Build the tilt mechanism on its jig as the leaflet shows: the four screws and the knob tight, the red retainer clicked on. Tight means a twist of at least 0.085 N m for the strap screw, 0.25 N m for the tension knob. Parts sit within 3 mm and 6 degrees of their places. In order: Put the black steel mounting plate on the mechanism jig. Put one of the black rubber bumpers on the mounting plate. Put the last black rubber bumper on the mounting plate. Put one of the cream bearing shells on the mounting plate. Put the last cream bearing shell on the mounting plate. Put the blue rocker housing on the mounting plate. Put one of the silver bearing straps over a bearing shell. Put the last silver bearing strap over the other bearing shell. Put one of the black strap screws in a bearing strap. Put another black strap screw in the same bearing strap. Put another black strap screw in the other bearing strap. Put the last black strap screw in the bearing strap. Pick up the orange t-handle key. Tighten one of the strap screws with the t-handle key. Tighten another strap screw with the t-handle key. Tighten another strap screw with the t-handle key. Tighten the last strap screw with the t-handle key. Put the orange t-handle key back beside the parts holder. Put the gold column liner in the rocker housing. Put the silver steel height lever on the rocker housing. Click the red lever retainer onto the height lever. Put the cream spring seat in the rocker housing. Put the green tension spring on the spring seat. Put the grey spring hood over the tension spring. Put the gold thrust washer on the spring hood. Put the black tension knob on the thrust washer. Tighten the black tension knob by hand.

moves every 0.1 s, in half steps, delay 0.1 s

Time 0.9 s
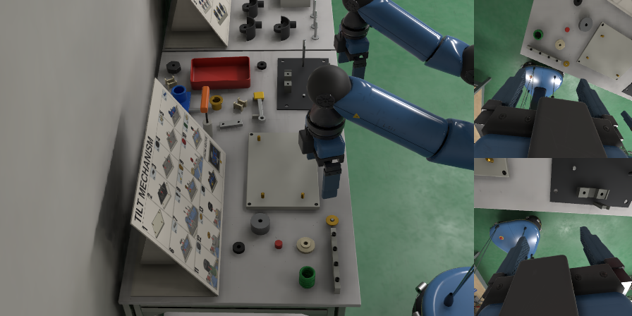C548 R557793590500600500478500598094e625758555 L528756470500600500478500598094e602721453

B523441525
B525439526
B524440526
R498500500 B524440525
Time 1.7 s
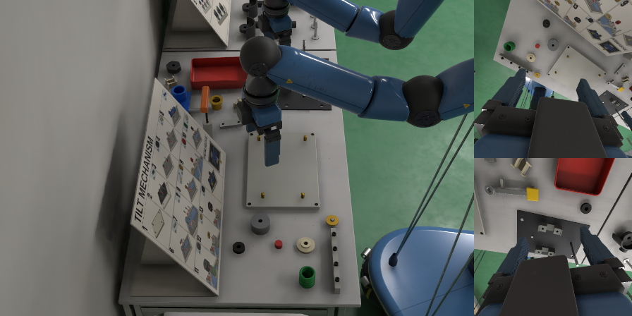C548 R511794614500600500464500593094e583758589 L500756491500600500464500593094e576721484

B512469514
B508478510
B505487505
hold
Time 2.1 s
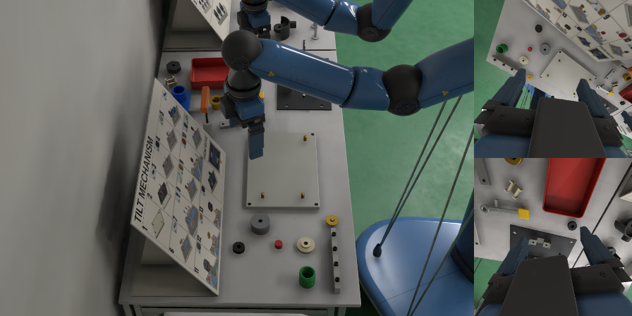C548 R501794617500600500461500592094e575758594 L494756494500600500461500592094e571721489

hold
hold
hold
hold
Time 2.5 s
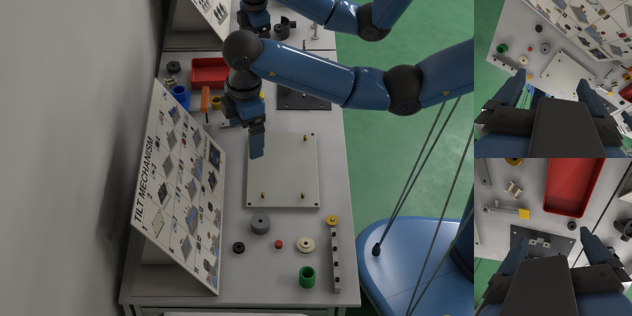C548 R502793617500600500461500592094e574758595 L495755493500600500461500592094e571721490

hold
R504500502502490506460 L498514498500500502460
R514498499505478512460 L498530492498502504460
R530498497507458516460 L499550484496504508460
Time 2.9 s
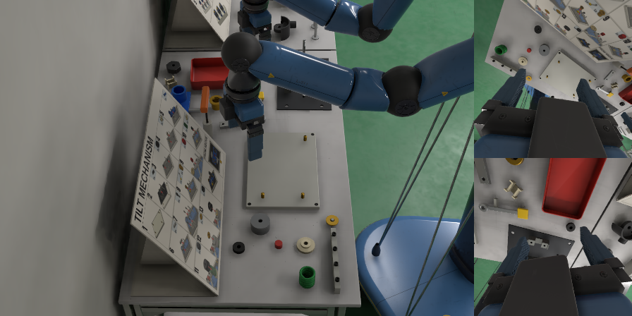C548 R502793617496600502454496589094e578760594 L494759493499600499462500592094e572722490

R542498496509440514500 L497566478496504512500
R554502496512430508460 L493576472495506516500
R560512497512424503464 L487578467493508520500
R558532498508422492500 L484578461491510524500
